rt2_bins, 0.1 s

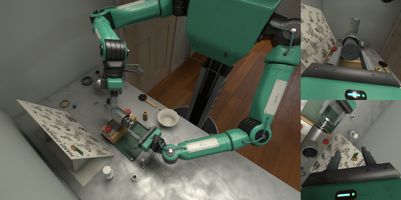R 671 -132 343, 40 22 -89, 50 76 41, 60. L 610 -93 158, -1 -100 0, -100 1 0, 54. Base. Camera 890 218 864, -50 -39 -77, -63 77 2

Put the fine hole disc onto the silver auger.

0 128 128 128 128 128 128 115 128 128 128 128 128 128 154 128 128 128
